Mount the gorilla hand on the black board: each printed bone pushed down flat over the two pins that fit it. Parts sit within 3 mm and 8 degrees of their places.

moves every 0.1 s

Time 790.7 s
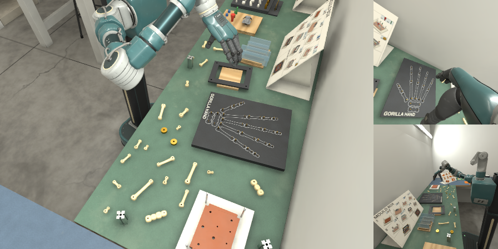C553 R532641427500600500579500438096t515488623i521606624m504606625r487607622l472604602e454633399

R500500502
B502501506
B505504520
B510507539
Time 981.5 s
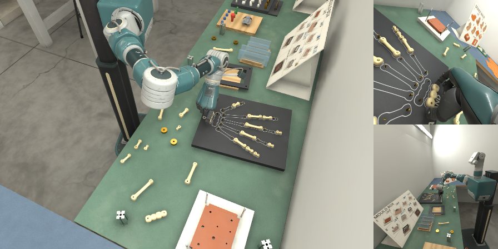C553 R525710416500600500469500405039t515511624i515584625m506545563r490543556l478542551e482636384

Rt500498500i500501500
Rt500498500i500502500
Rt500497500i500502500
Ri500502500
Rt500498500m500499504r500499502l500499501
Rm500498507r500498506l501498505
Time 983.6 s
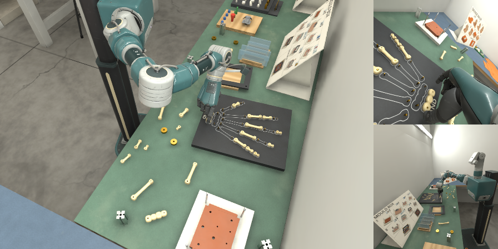C553 R526704413499600500467499406053t515501625i515593625m506544574r490540566l479539559e479634383

R511494451500510500500e481500491
R509493439500513500500e476501489
R504492434500515499500e475500490
R499494432500515499500
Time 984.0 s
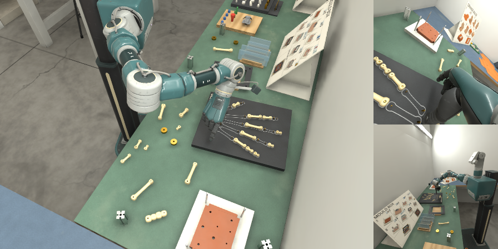C553 R530701390499600501451500413060t515496624i515598625m506544574r490540566l479539559e470635379

R496494433499515499500
R490497434499515500500
R484499436499515500500
R474500437499515500500e478505494
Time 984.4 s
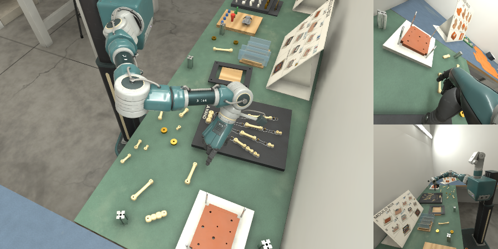C553 R528700366499600501436500423060t515496624i515598625m506544574r490540566l479539559e462637376

R465501440499515500500e476505494
R459503445499515500500e474505495
R455505450499515499500
R449507454499515499500
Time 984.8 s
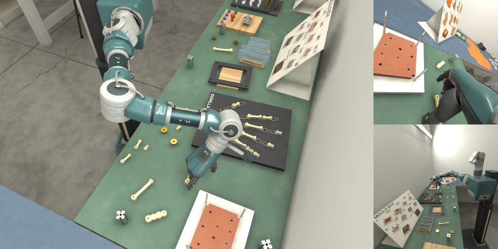C553 R511701340500600501420501440060t515496624i515598625m506544574r490540566l479539559e452639374

R443509458499515500500
R442510466499514500500
R445509474499513500500
R453508481500511500500
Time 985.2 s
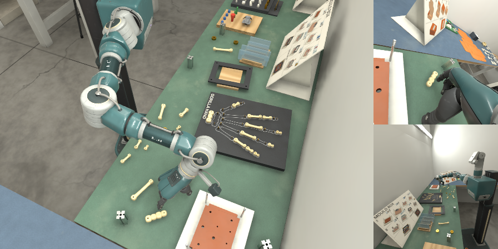C553 R492705326501600501411501455060t515496624i515598625m506544574r490540566l479539559e438644373

R462506485500509500500
R475504491500506500500
R485502495
R493500499499502500500
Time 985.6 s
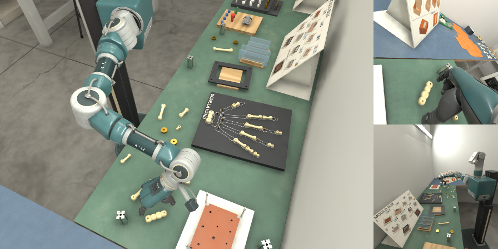C553 R478708320501600501406501466060t515496624i515598625m506544574r490540566l479539559e432646373

hold
hold
hold
R498504494
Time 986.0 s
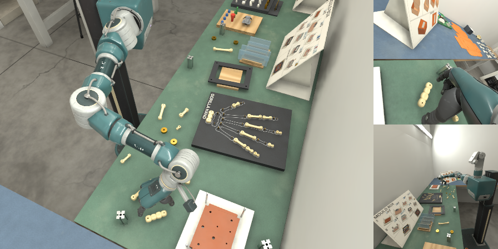C553 R477708320501600500406501467060t515496624i515598625m506544574r490540566l479539559e432646373

R497508489
R497511491
R498512498500500500500
R498511502
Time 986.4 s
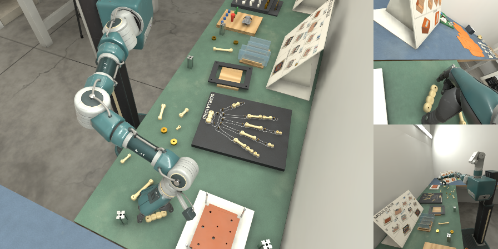C553 R476713316500600501406501467060t515496624i515598625m506544574r490540566l479539559e434646373

R499509503
R500506503
R500503502
hold
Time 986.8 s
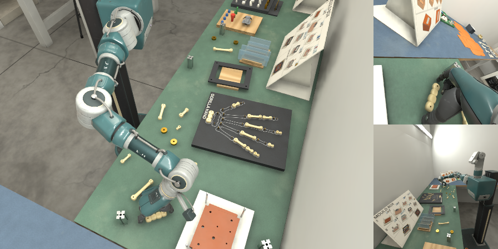C553 R476715317500600500406501467060t515496624i515598625m506544574r490540566l479539559e435646373

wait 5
R499498502
hold
hold
hold
Rt500505500i500494500
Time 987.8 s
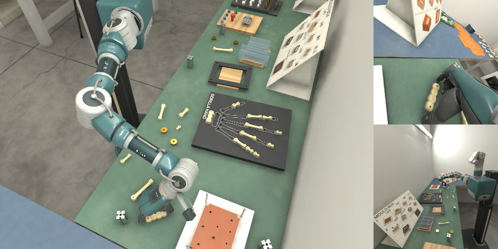C553 R476715317501600500406501467060t515496624i515598625m506544574r490540566l479539559e435646373

hold
Rt500505500i500495500
Rt499505500i500495500
Rt499505500i500495500
Rt500505500i500495500
Rt500501500i500498500
Rt501505500i501494500m500500499r500500499l500500499
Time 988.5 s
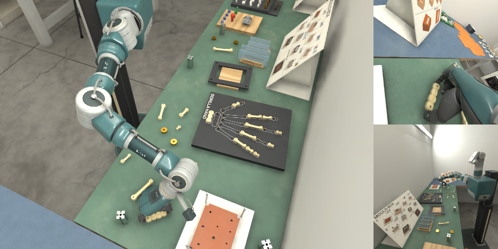C553 R476715317501600501406501467047t515504624i515588625m506544574r490540566l479539559e435646373

Rt501510500i501489500m500500497r500500497l500500497
Rt501512500i501488500l501500497
Rt500514500i500487500m500500497r500500497
Rm500500497r500500497l501501498
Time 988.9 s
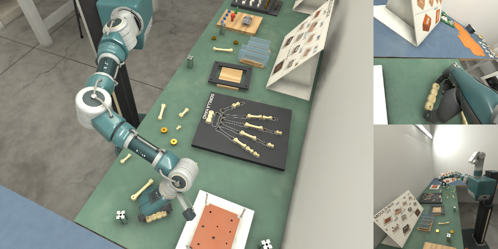C553 R476715317501600501406501467045t515505624i515587625m506544570r490540562l479539556e435646373

Rm500500497l500500498
Ri501487500m500500497r500500497l500500498
R499499501m500500497l500500498
R499497501m500500497r500501497l500501498
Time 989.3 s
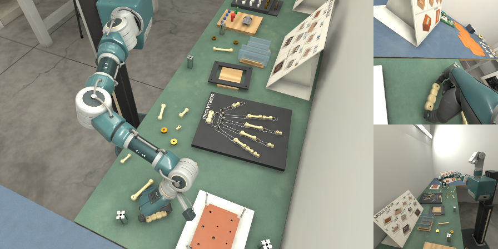C553 R476715317501600501406501467045t515505624i515587625m506544566r490540559l479540553e435646373

R499493501
R499490502m500501497l500501498
R499486502r499501499
R500481501
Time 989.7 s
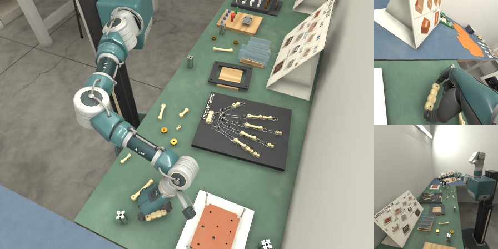C553 R476712317501600501406501467046t515505624i515587625m506545563r490541557l478541551e434646373

R500483501
R499490501r500501499l500501500
R499497501
hold
hold
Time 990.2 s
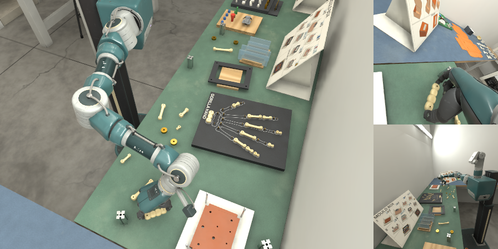C553 R477707317501600501406501467046t515505624i515587625m506545563r490542556l478542551e433645373

R501498505500495500500
R504497510500489500500
R509495518500480500500
R513494525500471500500e478509505
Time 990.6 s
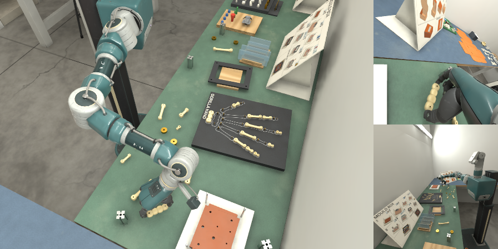C553 R479707320500600501411501454046t515505624i515587625m506545563r490542556l478542551e430646374

R517493530500464500500e473512506
R519493533500462500500e475513506
R519493534500461500500
R518494535500460500500
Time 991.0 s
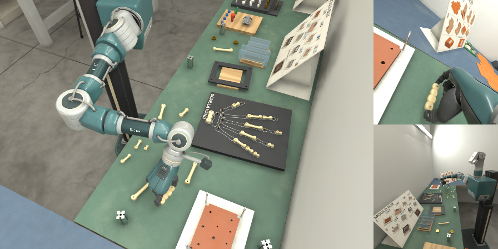C553 R486704332500600501446500416046t515505624i515587625m506545563r490542556l478542551e419651376

R518493535500460499500
R518492535500460499500
R517493535501460499500e479508509
R515493535501460500500e477510510
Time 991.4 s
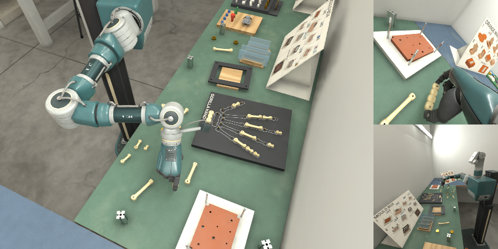C553 R493702344500600500493500400046t515505624i515587625m506545563r490542556l478542551e410654379

R515494535500460500500e480511510
R516495535500460499500
R518497534501460499500
R519498533501460500500
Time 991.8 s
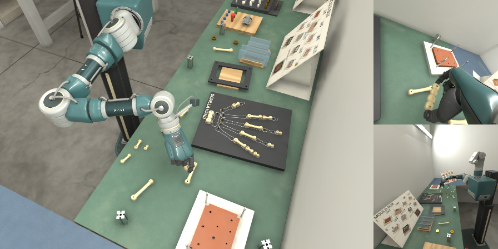C553 R500700360499600500553500415046t515505624i515587625m506545563r490542556l478542551e404657383

R520499533500460500500e496501502
R520500534500460499500e500502501
R519501534501461499500e502501499
R518502534501461500500e507497496
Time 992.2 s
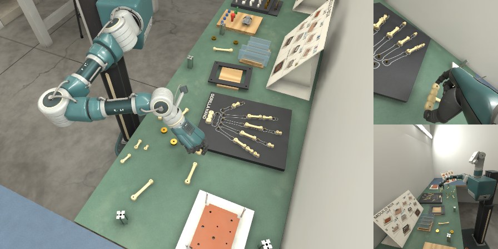C553 R508699373499600499590500456046t515505624i515587625m506545563r490542556l478542551e404656383

R518503534501460500500e512494493
R520502534501460500500e517494491
R519502533501460500500
R518501533501460500500
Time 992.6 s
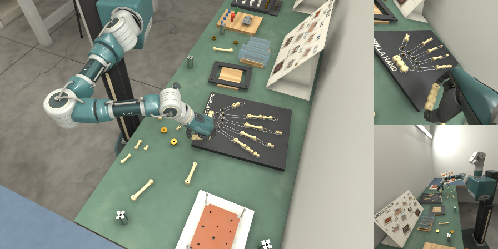C553 R516700386499600499599501511046t515505624i515587625m506545563r490542556l478542551e411654379

R517503533501460500500
R518503534501460500500
R519503534501460500500
R519503533500461500500
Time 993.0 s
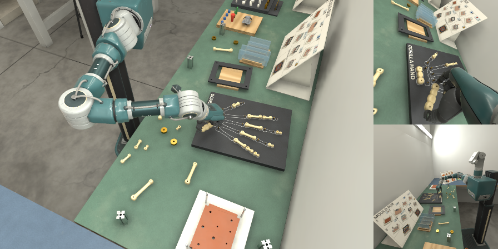C553 R523702399499600500579501562046t515505624i515587625m506545563r490542556l478542551e426648374

R518503531500464499500
R515503528500468499500
R511504524501474500500
R507505519501479500500
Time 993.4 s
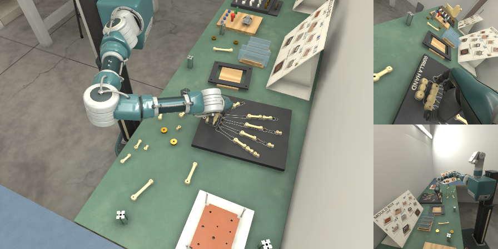C553 R530703410500600500543500590046t515505624i515587625m506545563r490542556l478542551e444642373

R504504513500486500500
R502502508500492499500
R501501504500497500500
R500500501500499500500
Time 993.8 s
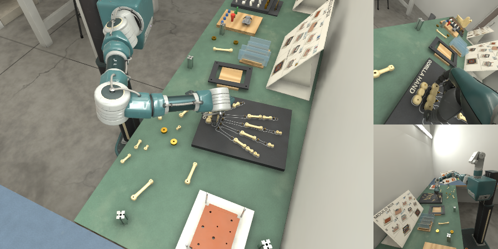C553 R532705414500600500530500595046t515505624i515587625m506545563r490542556l478542551e450641373

hold
hold
hold
R498502501501500500500
R497504501502500499500
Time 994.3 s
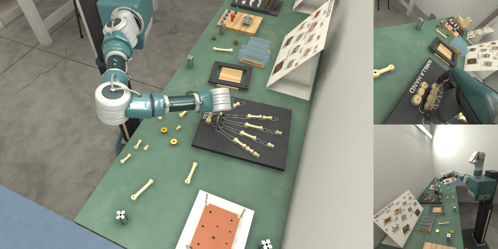C553 R532705414500600501530499595045t515505624i515587625m506545563r490542556l478542551e450641373

R498505501
R499503501e501497501
R501502502
R501501502
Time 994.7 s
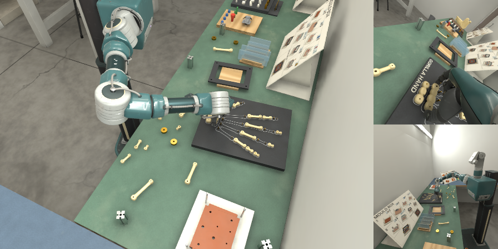C553 R532707414501600502530498595046t515505624i515586625m506545563r490542556l478542551e450641373

R500502502
hold
hold
hold
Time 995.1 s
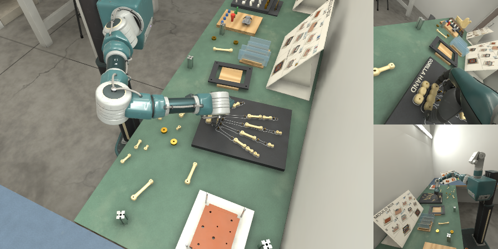C553 R532707414501600502530498595046t515505624i515586625m506545563r490542556l478542551e450641373

R499502501499500500500
R499505501498500501500
R499506501
R499505501498500500500
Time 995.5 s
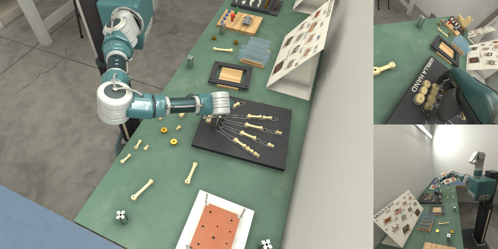C553 R532709414499600500530500595046t515505624i515586626m506545563r490542556l478542551e451641374

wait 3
Rt500510500i501491500r500501500
R499500502t500503500i500497500r500501500
Rt500499500i500501500r500499500
Rt500499500i500501500r500499500
Rt500499500i500502500
Rt500498500i500502500
Rt500497500i500503500
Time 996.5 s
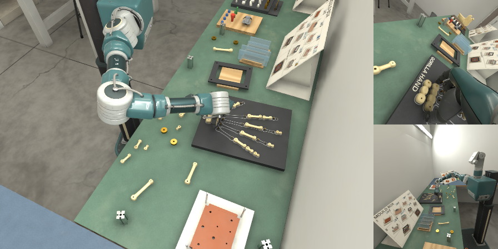C553 R531710414500600499530501595051t515501624i515590625m506545563r490542556l478542551e451641374

Ri500502500
Rt500499500i500502500m500499505r500499504l500500502
Rt500501500m500500506l501498505
R499499501i500501500m500500506l500499503
R499494501i500501500m500500506r500499505l501498504
